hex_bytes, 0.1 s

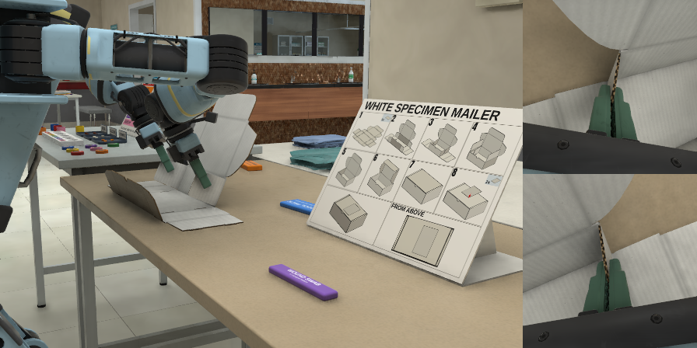R -134 268 1404, 43 90 5, 31 -9 -94, 2. L -251 267 1621, 45 88 -15, 6 -20 -98, 2. Base. Camera 331, 0 17 98, 100 0 0

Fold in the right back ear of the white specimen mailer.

7FC8257FD8A180677BFF58078128078468187BDFFF800800800
